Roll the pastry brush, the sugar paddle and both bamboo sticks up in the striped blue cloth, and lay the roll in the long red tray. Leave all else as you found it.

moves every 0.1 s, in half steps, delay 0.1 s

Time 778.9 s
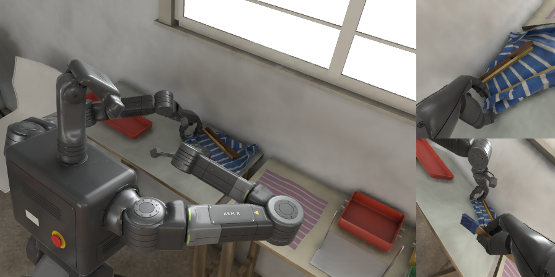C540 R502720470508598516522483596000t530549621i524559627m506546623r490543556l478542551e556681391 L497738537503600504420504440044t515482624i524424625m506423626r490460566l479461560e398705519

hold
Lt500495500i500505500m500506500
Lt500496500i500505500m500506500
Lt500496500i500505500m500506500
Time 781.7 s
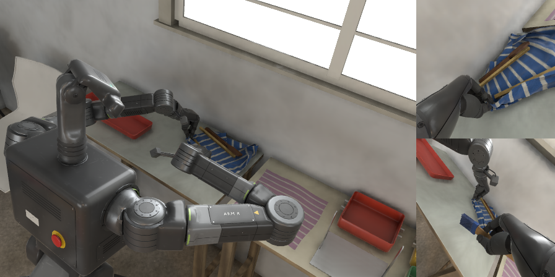C540 R502720470508598516522483596000t530549621i525559627m505545623r490543556l478542551e556681391 L497736537503600504420504440000t514461625i524452625m503455625r490460558l479460553e398704519

Rt491528483m500496497 L489490494r500499499l500499499
L492490494
L492488494r499499499
Rm499495497 L492488494r499499499
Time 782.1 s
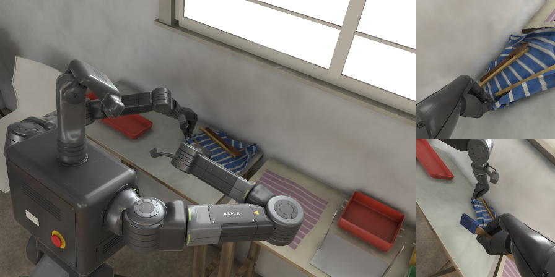C540 R502720470508598516522483596000t530549621i525559627m506546623r490543556l478542551e556681391 L495734536503600504420504440000t514461625i524452625m503455625r490459557l478458551e396704520

L489492494r500499499
L488494493r500498499
L488494493
L488492493
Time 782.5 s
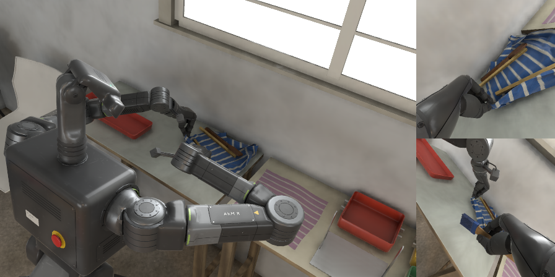C540 R502720470508598516522483596000t530549621i525559627m506546623r490543556l478542551e556681391 L493733535503600504420504440000t514461625i524452625m503455625r490457556l478458551e395704520

L488492493
L488494493
L488494493e491494504
L488496493e491492504
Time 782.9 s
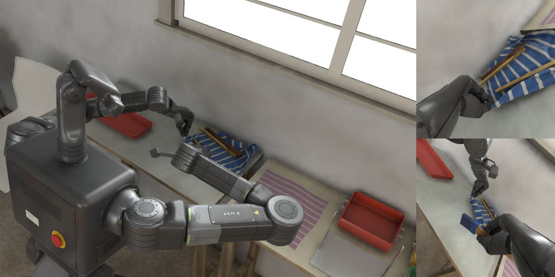C540 R502720470508598516522483596000t530549621i525559627m506546623r490543556l478542551e556681391 L491732534503600504420505440000t514461625i524452625m503455625r490457556l478458551e393703520

L488494493
L490496493
L493496496
hold
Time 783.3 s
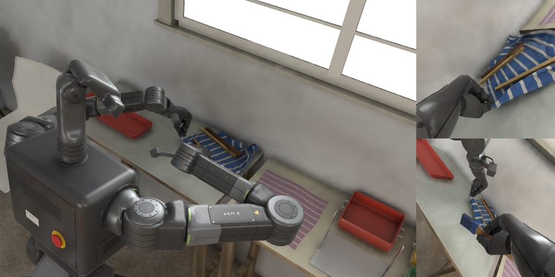C540 R502720470508598516522483596000t530549621i525559627m506546623r490543556l478542551e556681391 L489731532503600504420504440000t514461625i524452625m503455625r490457556l478458551e391702521

hold
hold
L496498498t505470487i496512495m502510493
L494498494t505468486i495513494m502511493
L490500493m501511492
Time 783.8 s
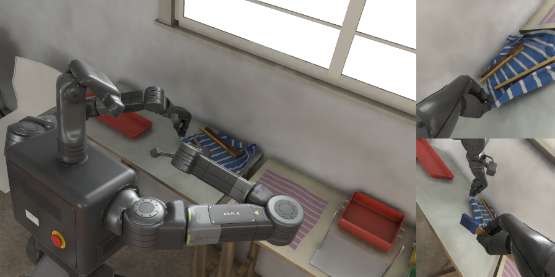C540 R502720470508598516522483596000t530549621i525559627m506546623r490543556l478542551e556682391 L489731532503600504420504440000t514461625i524452625m503455625r490457556l478458551e391702521

L486500493497500501500m500513492
L481502492
L479504489497500501500
L476506485499500502500t503470485
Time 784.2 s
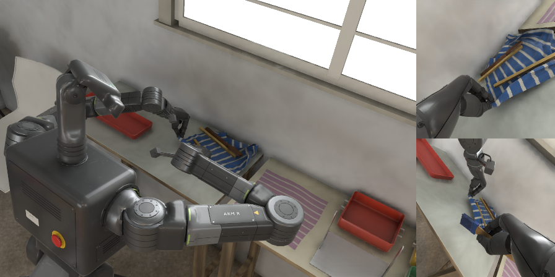C540 R502720470508598516522483596000t530549621i525559627m506546623r490543556l478542551e556682391 L487732531502600503420503440000t516459625i527452625m505453626r490457556l478458551e389703521

L475506487498500504500
L475506487496500503500
L476506485496500503500
L474504484
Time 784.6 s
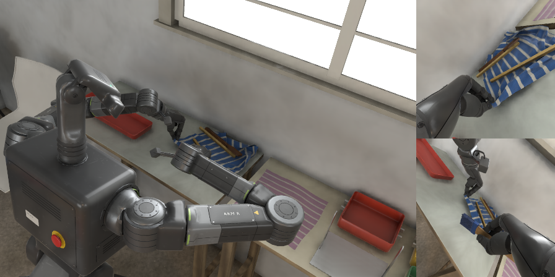C540 R502720470508598516522483596000t530549621i525559627m506546623r490543556l478542551e556682391 L482733529501600501420501440000t516459625i527451625m505454626r490457556l478458551e385704521

L473504486497502501500
L473502486497502501500
L474502489496502503500
L475504487498502504500
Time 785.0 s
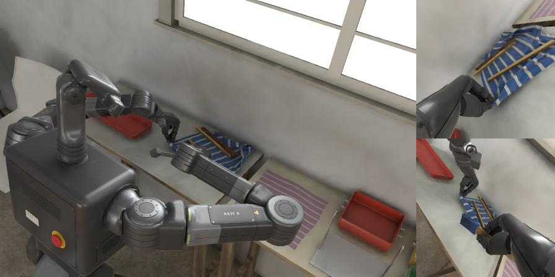C540 R502720470508598516522483596000t530549621i525559627m506546623r490543556l478542551e556682391 L477735526500600500420500440000t516459625i527451625m505454626r490457556l478458551e381704520

L474504489498504504500
L473504488497504501500
L473502488
L473504486497502501500
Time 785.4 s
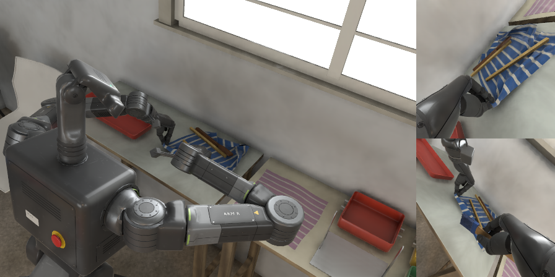C540 R502720471508598516522483596000t530549621i525559627m506546623r490543556l478542551e556682391 L472736523498600498419497442000t516459625i527451625m505454626r490457556l478458551e376705520

L473502486
L473502488496504503500
L473500488
L474500489496504503500
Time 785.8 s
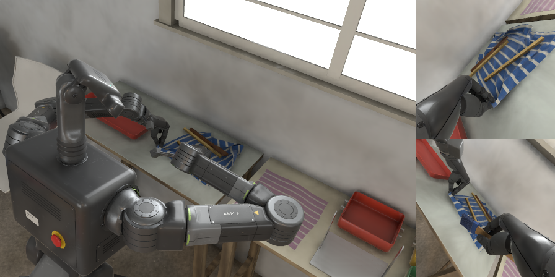C540 R502720471508598516522483596000t530549621i525559627m506546623r490543556l478542551e556682391 L467737521498600496418496443000t516459625i527451625m505454626r490457556l478458551e371705519

L474500489
L474502489499504502500
L474502489499504502500
L474500489497504501500
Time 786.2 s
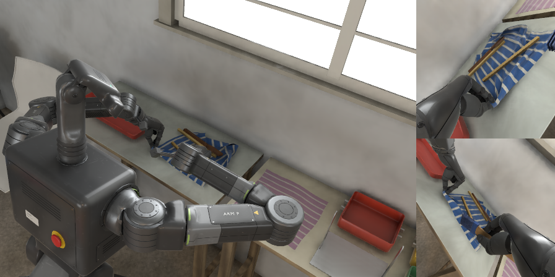C540 R502720471508598516522483596000t530549621i525559627m506546623r490543556l478542551e556682391 L462737519496600495417494445000t516459625i527451625m505454626r490457556l478458551e367704519

L473500488497504501500
L473500488496504503500
Rt492528483i493471486m499496498 L473500488
L475498487497504501500
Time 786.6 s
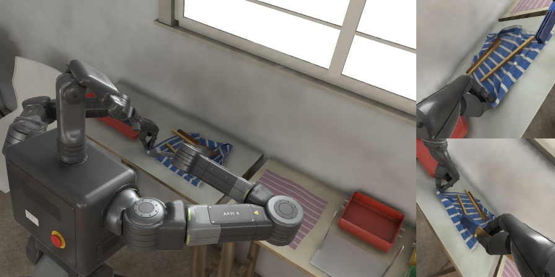C540 R502720471508598516522483596000t530549621i525559627m506546623r490543556l478542551e556682391 L457738517495600493415493448000t516459625i527451625m505454626r490457556l478458551e361703518

L475496487497504501500
Rm501499500 L479496489
L481498492499502502500
L488498493
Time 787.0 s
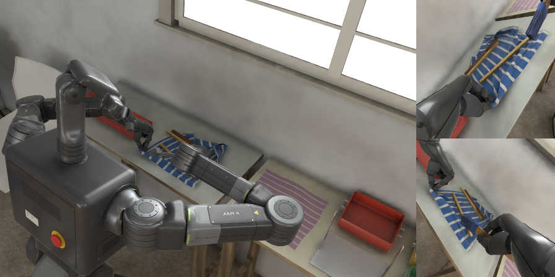C540 R502720471508598516522483596000t530549621i524559627m505545623r490543556l478542551e556682391 L452737514494600492414491450000t516459625i527451625m505454626r490457556l478458551e357702516

Rm500496497 L491498495
hold
hold
hold
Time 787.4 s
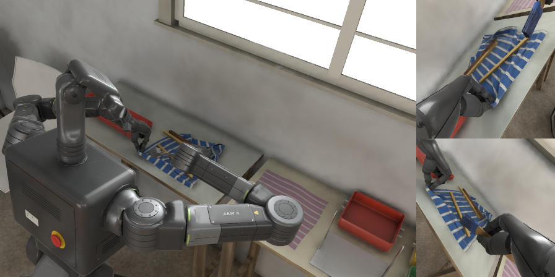C540 R502720471508598516522483596000t530549621i524559627m506546623r490543556l478542551e556682391 L451738513494599492414491450000t516459625i527451625m505454626r490457556l478458551e355702516

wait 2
Rm499495497 Lt502475488i493511495m499510493r500501501
Lt501493496i497499500m501495498r500502503l501501503
Lt500514500i498483501m500482501r500503508l501502507
Rm500497498 Lt499523500i498483499m500479500r500501505l500501505
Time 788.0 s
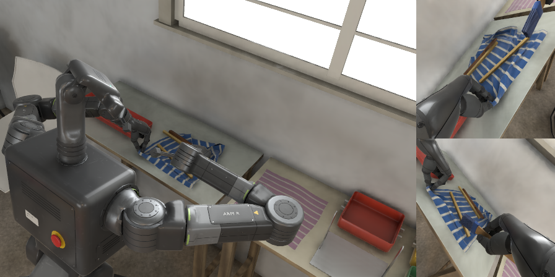C540 R502720471508598516522483596000t530549621i524559627m506545623r490543556l478542551e556682391 L451738514494599492414490450000t516458624i526447626m507451624r490458558l479459553e355702516

Lt498526500i498478498m499475500r500500503l500501502
Lt499513500i499487499m500486500r500500502l500500502
Rm499495497 Lt500503500m500494500
Li500500501r500500502l500500502
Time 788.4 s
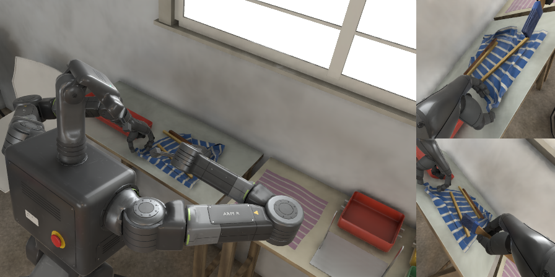C540 R502720471508598516522483596000t530549621i524559627m506546623r490543556l478542551e556682391 L451738514494599492414490450042t515482624i524425625m506425625r490459563l479460558e355702516

Lm500501500r500500502
Li500501500
Rm500497498
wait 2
Rm499495497
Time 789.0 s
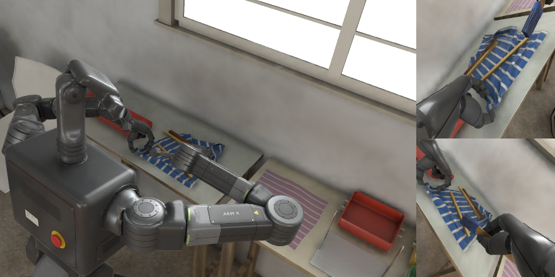C540 R502720471508598516522483596000t530549621i524559627m506546623r490543556l478542551e556682391 L451738514494599492414490450040t515481624i524426625m506426625r490459566l479460559e355702516

hold
hold
Rm500497498 L499492497
L499484497e502488505
